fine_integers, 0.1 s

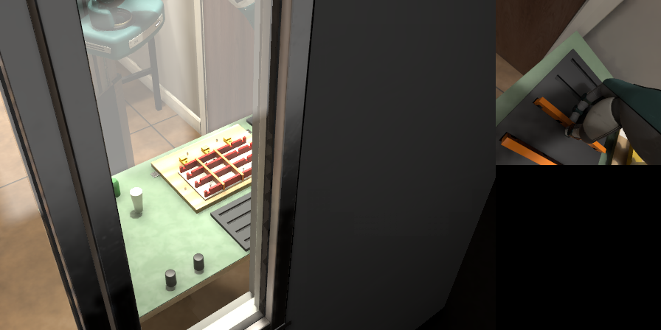R 585 276 9, -5 -37 -93, 56 76 -33, 2, tips 14 29 126, 21 45 117, 4 48 119. Base. Camera 1104 -1374 1257, -29 69 -66, 92 39 1
58489,27554,882,9062,28816,-5741,227,1443,2932,12555,2109,4481,11696,443,4837,11919,0,0,0

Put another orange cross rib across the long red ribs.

58266,26477,3966,9196,28786,-5738,0,1343,3332,12455,2124,4362,11674,451,4711,11886,-2,0,-3
